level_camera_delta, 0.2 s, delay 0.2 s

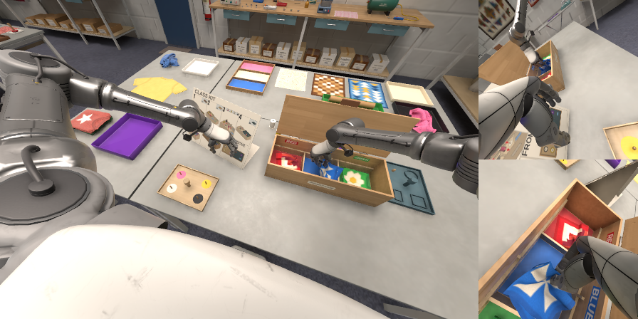R 406 661 433, 41 90 -14, -86 43 29, 0, tips 17 40 134, 18 55 136, 6 52 135, -12 51 132. L -77 578 449, 0 100 0, -100 0 9, 65, tips 12 -10 134, 25 -92 135, 6 -91 135, -11 -93 132. Base. Head 20 54. Camera 742, 0 82 58, 100 0 0

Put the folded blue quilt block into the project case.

R498504500501500501500t503523490i503484493m500493497r500501500 L500500500500500500501t500500500i500500500m500500500r500500500 B500500500
